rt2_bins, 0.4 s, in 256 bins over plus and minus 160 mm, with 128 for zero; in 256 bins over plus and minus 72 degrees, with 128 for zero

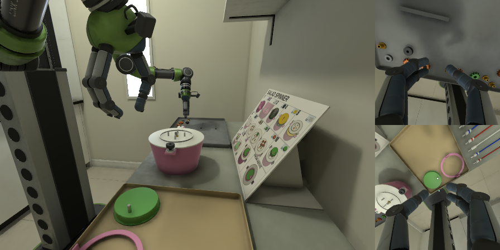R 550 -318 281, 0 0 -100, -39 -92 0, 34, tips 0 -26 145, 12 25 146, -12 25 146. L 462 407 93, -1 5 -100, 21 -98 -5, 33, tips 0 25 145, 12 -25 146, -12 -25 146. Base. Camera 727 -580 336, -24 93 -29, 97 25 -1

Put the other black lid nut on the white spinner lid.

0 128 128 128 128 128 128 186 128 128 128 128 128 128 128 128 128 119 180 103 128 128 126 187 128 128 128 128 128 128 128 128 128 128 128 128
